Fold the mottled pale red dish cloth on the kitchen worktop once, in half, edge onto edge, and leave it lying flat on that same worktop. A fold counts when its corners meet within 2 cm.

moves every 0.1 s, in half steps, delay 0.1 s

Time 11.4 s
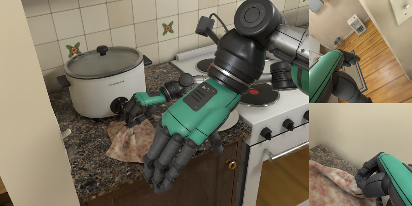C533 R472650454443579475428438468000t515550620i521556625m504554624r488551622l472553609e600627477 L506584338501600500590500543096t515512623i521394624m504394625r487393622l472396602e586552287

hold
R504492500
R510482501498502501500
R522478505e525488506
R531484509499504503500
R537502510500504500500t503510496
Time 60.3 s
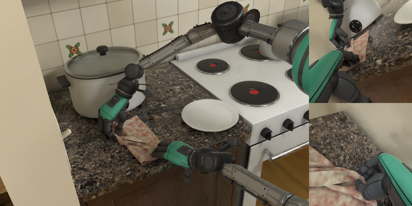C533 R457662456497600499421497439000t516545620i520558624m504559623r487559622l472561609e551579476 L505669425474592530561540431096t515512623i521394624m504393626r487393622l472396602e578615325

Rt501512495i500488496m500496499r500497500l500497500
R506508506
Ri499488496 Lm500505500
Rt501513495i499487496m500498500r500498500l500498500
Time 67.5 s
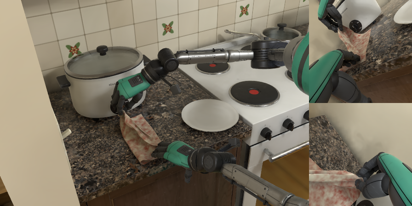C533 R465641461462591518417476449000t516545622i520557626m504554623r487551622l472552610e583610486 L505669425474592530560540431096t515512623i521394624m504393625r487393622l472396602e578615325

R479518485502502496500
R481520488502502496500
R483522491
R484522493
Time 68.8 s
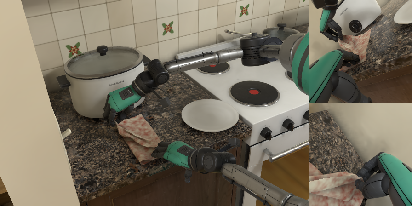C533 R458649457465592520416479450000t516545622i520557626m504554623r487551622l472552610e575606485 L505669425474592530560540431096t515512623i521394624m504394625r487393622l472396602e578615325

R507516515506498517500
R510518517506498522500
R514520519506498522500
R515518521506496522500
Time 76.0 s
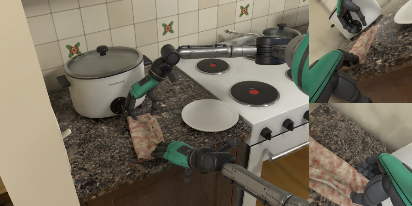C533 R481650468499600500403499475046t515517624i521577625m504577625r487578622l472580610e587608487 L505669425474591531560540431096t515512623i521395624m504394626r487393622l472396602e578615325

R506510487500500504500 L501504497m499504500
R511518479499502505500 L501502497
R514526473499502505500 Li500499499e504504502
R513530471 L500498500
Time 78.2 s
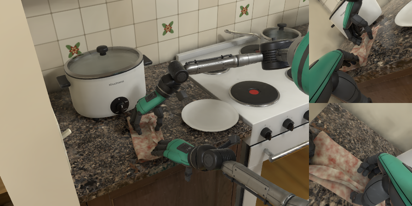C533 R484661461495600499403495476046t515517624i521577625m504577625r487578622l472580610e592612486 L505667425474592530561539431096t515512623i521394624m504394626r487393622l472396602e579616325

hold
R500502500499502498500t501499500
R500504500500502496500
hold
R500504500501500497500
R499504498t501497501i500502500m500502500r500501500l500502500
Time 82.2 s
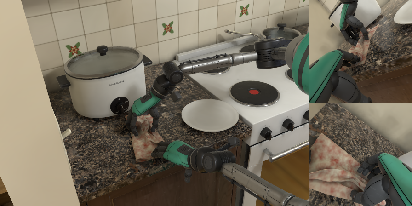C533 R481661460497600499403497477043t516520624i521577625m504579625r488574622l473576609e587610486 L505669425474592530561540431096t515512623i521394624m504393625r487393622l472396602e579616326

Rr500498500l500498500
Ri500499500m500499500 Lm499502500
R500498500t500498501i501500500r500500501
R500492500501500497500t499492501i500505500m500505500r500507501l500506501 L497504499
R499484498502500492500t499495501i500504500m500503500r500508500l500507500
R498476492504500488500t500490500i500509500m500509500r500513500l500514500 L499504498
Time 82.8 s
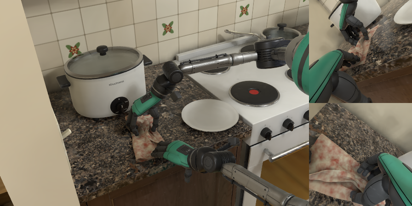C533 R481661460498600499403498477046t515517624i521577626m504578625r488573622l473575610e587610486 L505669425474592530561540431096t515512623i521394624m504393625r487393622l472396602e579616326

R498472480505500485500t500497500i500502500m500502500r500505499l500506499 Lm500502501
R505476466504500484500t500494500i500505500m500505500r500507500l500506499
R511482456504500484500t501500500i500499500m500499500r500501500l500501499
R516492448502500485500t500501500l500500499 Lm500503501
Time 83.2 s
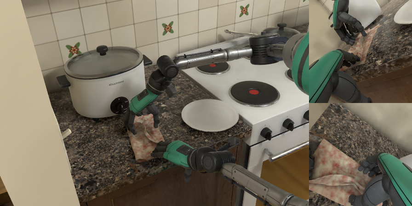C533 R482656456508600502403508477059t515510625i521583626m504584625r488584622l473586609e582606487 L505669425474592530561540431096t515512623i521394624m504393625r487393622l472396602e579616326

R516500448502500487500t500504500i500496500m500496500r500496500l500496500
R512508458503500489500t500506500i500498500m500499500
R508514471502500492500t500501500m500499500r500499500l500497500
R505514485t500502500i500499500m500499500r500498500l500498500
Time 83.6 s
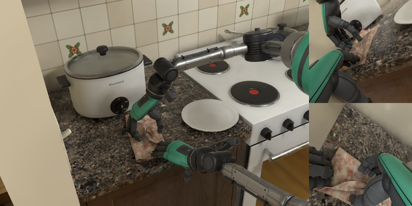C533 R485656447517598504404518478055t515512625i521581626m504582625r488582622l473584609e576603487 L505669425474592530561540431096t515512623i521394624m504393625r487393622l472396602e579617326

R503512493499500498500t500510499i500493500m500496500r500498500
Rt500501500i500498500m500497500 Lm500503501
Lm500504501
R500500500
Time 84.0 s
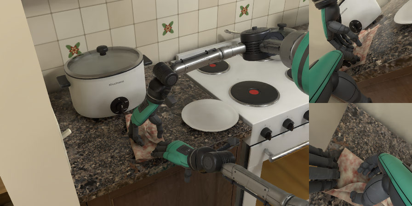C533 R486658444519598504405520478045t515519624i521577626m504579625r488580622l473582609e575602487 L505669425474592530561540431096t515512623i521394624m504393625r487393622l472396602e579617326

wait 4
Li500499500m500504502
hold
hold
hold
Li500499500
L499504498
Lm500504500
hold
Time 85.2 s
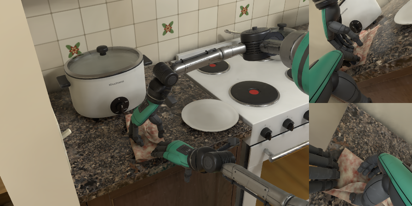C533 R486658444519598504405520478050t515514625i521579626m504579625r488580622l473582609e575602487 L505668425473591531560540431096t515512623i521394624m504394626r487393622l472396602e579617326

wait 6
R503500501
R507502500e507496503
R515502502
R521502504
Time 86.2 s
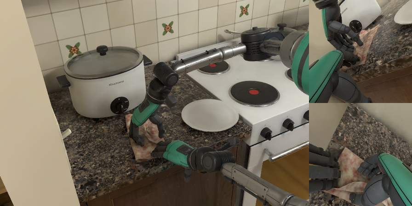C533 R487658445519598504405520478050t515514625i521579626m504579625r488580622l473582609e576602487 L505669426474592530561540431096t515512623i521394624m504394625r487393622l472396602e579616326

R525502506
R527500507500498500500
R530498507 Lm501504501
R531498509
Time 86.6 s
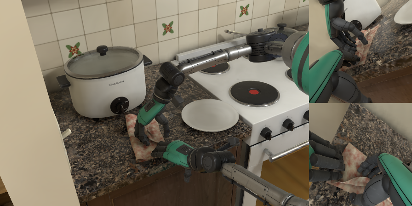C533 R492658446519598504405519477050t515514625i521579626m504579625r488580622l473582609e581604487 L505669426474592530561540431096t515512623i521394624m504394625r487393622l472396602e579616326

R528498511
R526498512e530522496
R525498515e531526493
R522498517e528526492 Lm500504501
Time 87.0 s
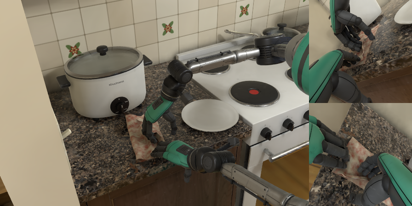C533 R498658448519598505405519477050t515514625i521579626m504579625r488580622l473582609e588608487 L505669425474592530561540431096t515512623i521394624m505394625r487393622l472396602e579616326

R515500517e520516495
R511502514
Lm500504501
R502500503
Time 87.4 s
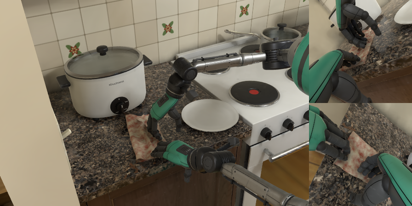C533 R501658451519598505405519477050t515514625i521579626m504579625r488580622l473582609e593612486 L505669425474592530561540431096t515512623i521394624m504394625r487393622l472396602e579616326

hold
hold
R489490502
R478482502501502497500
R460480508 Lm499504502
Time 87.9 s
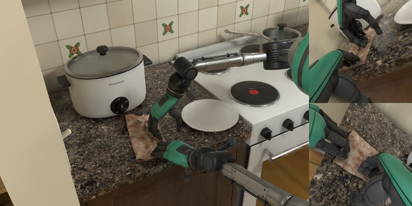C533 R501658452519598505405520477050t515514625i521579626m504579625r488580622l473582609e593612486 L505669425474592530561540431096t515512623i521394624m504394625r487393622l472396602e579616326

R449486512
R441492522
R442502528
R450512537501500502500 L499506498m500503500
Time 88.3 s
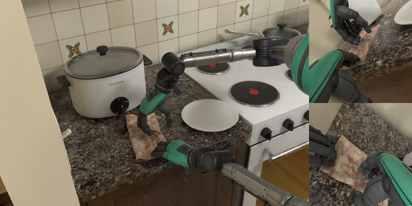C533 R492654454521598505405521477050t515514625i521579626m504579625r488580622l473582609e584608487 L505668425474592530560540431096t515512623i521394624m504394626r487393622l472396602e579616326

R464518541
R482518536 L501504497
R498514532
R513508529
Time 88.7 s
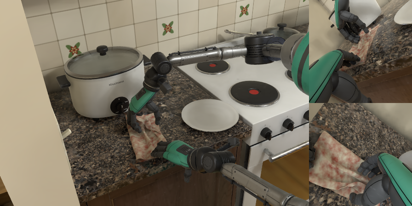C533 R484657461520598505405521477050t515514625i521579626m504579625r488580622l473582609e578606486 L505669426474592530560540431096t515512623i521394624m504394625r487393622l472396602e579617326

R520502530 L499504498
R523500530e527508502
R524498532e527506502
R523498535
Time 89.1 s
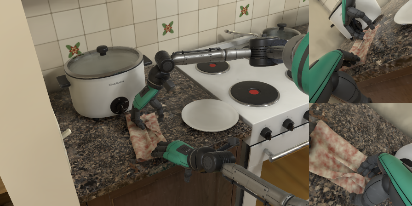C533 R487658468520598505405520477050t515514625i521579626m504579625r488580622l473582609e583609486 L505669425474592530561540431096t515512623i521394624m504393625r487393622l472396602e579616326

R523498538 Lm500504501
R521498539
R520498537
R516498537
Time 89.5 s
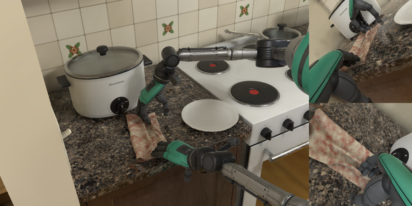C533 R492658475519598505405520477050t515514625i521579626m504579625r488580622l473582609e588611486 L505669425474592530560540431096t515512623i521394624m504393625r487393622l472396602e579616326

R515500536
R511500530 Lm501504501
R507500524
R504500514
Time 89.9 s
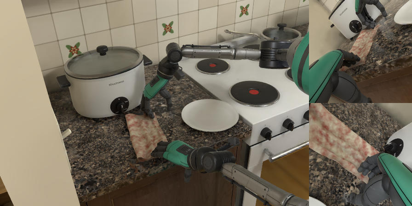C533 R495658482519598505405520477050t515514625i521579626m504579625r488580622l473582609e591612486 L505669425474592530560540431096t515512623i521394624m504393625r487393622l472396602e579616326

hold
hold
hold
Lm500504501
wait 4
R505500504 Lm499505501
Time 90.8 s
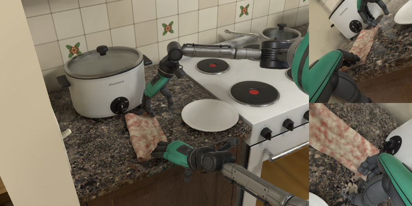C533 R496658484520598505405520477050t515514625i521579626m504579625r488580622l473582609e592612486 L505669425474592530561540431096t515512623i521394624m504393625r487393622l472396602e579616326

R510500508
R516498511
R519496512
R522490510
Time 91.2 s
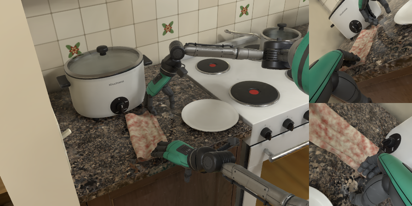C533 R498658486519598505405520478050t515514625i521579626m504579625r488580622l473582609e593612486 L505669426474592530560540431096t515512623i521394624m504394625r487393622l472396602e579616326

R522482505498500501500
R523472500498500504500 Lm500504501
R525464494497500511500
R526458489495500515500e544510492
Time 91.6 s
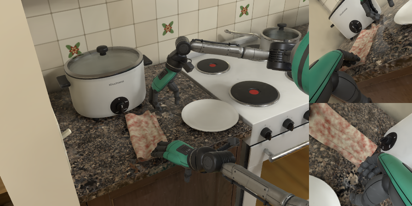C533 R503653486517598504404518477050t515514625i521579626m504579625r488580622l473582609e598614485 L505669426474592530560540431096t515512623i521394624m504394625r487393622l472396602e579616326

R523458484496500516500
R517466482497500514500 Lm501504501
R511478487496500509500
R505490492
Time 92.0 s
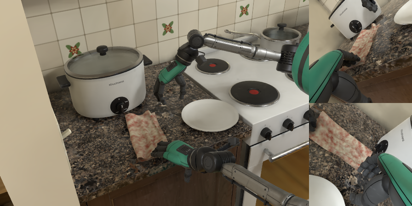C533 R507646483506600502403507477050t515514625i521579626m504579625r488580622l473582609e606616483 L505669425474592530560540431096t515512623i521394624m504393625r487393622l472396602e579616326

Lm500505501
R500500500500500500500
hold
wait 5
R488502500511502503500t500503500i500497500m500497500r500497500l500497500
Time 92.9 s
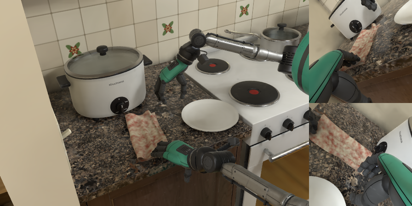C533 R507645483505600501403505477050t515514625i521579626m504579625r488580622l473582609e608617483 L505669425474592530561540431096t515512623i521394624m504394625r487393622l472396602e579616326

R476506503522504505500t500505500m500499500r500494500l500494500e488504500
R462514507531506505500t500501500m500498500r500498500l500497500
R455522511533508504500t500504500i500494500m500495500r500495500l500494500
R454526514535508504500t500504500r500495500
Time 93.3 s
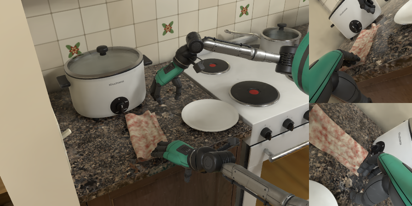C533 R502647484503599516402506481045t515517625i521576626m504577625r488576622l473578609e605617483 L505669425474592530561540431096t515512623i521394624m504394625r487393622l472396602e579616326

R456530513534508505500i500494500m500495500l500495500
R460530508530508507500t500505500m500496500r500496500
R465530505523506507500t500505499i500497499m500499500
R475526501513502506500t501513497i500493498m500497499
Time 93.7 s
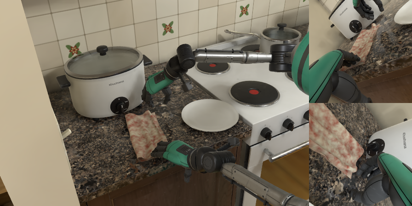C533 R494652487502594535401507488034t515522625i521570626m504571625r488571622l472573609e599615485 L505669425474592530561540431096t515512623i521394624m504394625r487393622l472396602e579616326

R481522500507500503500t500502500i500499500m500499500 Lm500504501
R486520499t500507499i500496500m500498500
R487518498500500500500t499494502i500504501m500500501
R489514497
